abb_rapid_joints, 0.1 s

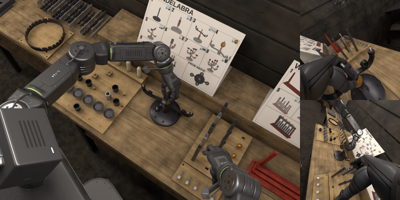R joints -40 117 44 110 129 -51 -34, 471 -226 324, 0 0 -100, 44 90 0, 81, tips 13 -10 103, 18 89 104, 3 89 105, -11 90 102, -24 88 86. L joints 79 28 -90 55 124 -69 -59, 586 115 145, -22 -5 -97, -17 99 -1, 22, tips 12 -23 104, 19 -58 105, 4 -56 105, -9 -36 47, -18 -35 43. Torso joints 786. Base. Camera 188 -290 1190, 28 37 -89, 80 -59 1
T_ROB_R: MoveAbsJ [-40.5,117.3,44.4,110.1,129.4,-51.1,-34.3], vmax, fine, tool0;
T_ROB_R: g_MoveTo 80.6;
T_ROB_R: Set_thumb [12.5,-10.3,103.3];
T_ROB_R: Set_index [17.7,89.0,104.3];
T_ROB_R: Set_middle [3.3,89.5,105.3];
T_ROB_R: Set_ring [-10.5,89.9,102.2];
T_ROB_R: Set_little [-23.7,87.9,85.8];
T_ROB_L: MoveAbsJ [79.3,28.0,-90.0,55.3,124.4,-69.3,-59.1], vmax, fine, tool0;
T_ROB_L: g_MoveTo 21.7;
T_ROB_L: Set_thumb [12.3,-22.6,104.0];
T_ROB_L: Set_index [19.5,-57.9,105.2];
T_ROB_L: Set_middle [4.4,-56.0,104.8];
T_ROB_L: Set_ring [-8.8,-36.2,47.2];
T_ROB_L: Set_little [-18.2,-35.0,42.7];
Set_torso [785.7];
Set_base [0.0,0.0,0.0];

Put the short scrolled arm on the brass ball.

T_ROB_L: MoveAbsJ [79.3,28.0,-90.0,55.1,124.3,-69.2,-59.1], vmax, fine, tool0;
T_ROB_L: g_MoveTo 7.1;
T_ROB_L: Set_thumb [13.8,-37.6,99.0];
T_ROB_L: Set_index [18.0,-48.4,102.7];
T_ROB_L: Set_middle [4.4,-50.5,102.8];
T_ROB_L: Set_ring [-9.0,-36.4,47.1];
T_ROB_L: Set_little [-17.6,-34.2,43.3];
